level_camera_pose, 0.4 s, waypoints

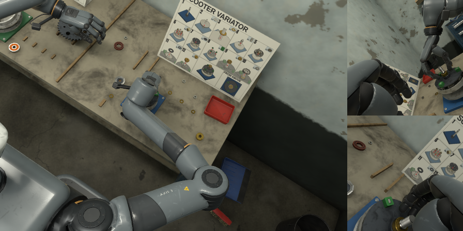R 63 1000 517, 0 100 0, 35 0 94, 36, tips 17 21 123, 26 73 124, 6 73 124, -13 40 66. L -136 920 668, 52 84 -13, -82 54 21, 31, tips 17 -23 123, 26 -70 124, 6 -71 125, -15 -71 121. Base. Camera 1106, 16 91 38, 99 -17 0
R516750379500600500535500594036t500500500i500500500m500500500r500500500 L466730417552584487418554521031t500500500i500500500m500500500r500500500 B500500500

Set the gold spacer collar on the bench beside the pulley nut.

R516750379500600500535500594038m500499501r500500501 Li500501500
